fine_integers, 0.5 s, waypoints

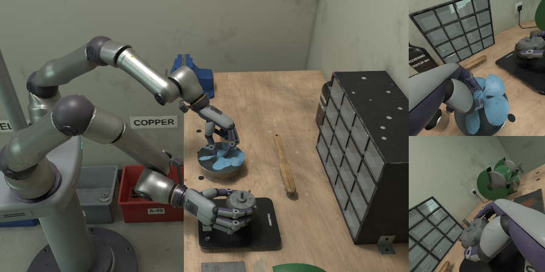R 638 -470 91, 97 13 -21, 16 -98 10, 71, tips 16 8 137, 26 94 138, 6 97 138, -15 92 134. L 625 -230 70, -5 -30 -95, -96 28 -4, 19, tips 16 -38 137, 25 -74 137, 5 -73 137, -11 -27 70. Camera 445 -1149 896, 11 77 -63, 99 -15 0
63833,-47007,9112,-24139,-2972,-19581,7088,1645,818,13663,2642,9424,13792,550,9688,13764,-1547,9203,13383,62486,-22952,7036,17289,-23276,3138,1855,1621,-3848,13665,2456,-7445,13748,550,-7262,13707,-1098,-2743,7000

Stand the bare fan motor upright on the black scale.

63808,-47008,9273,-24140,-2975,-19590,5593,2191,4921,12860,2541,7316,13520,550,8281,13549,-1652,8649,13350,62637,-23368,6337,16429,-22025,4304,381,1906,-7340,12067,2270,-5511,13115,550,-5547,12906,-1090,-2744,6984
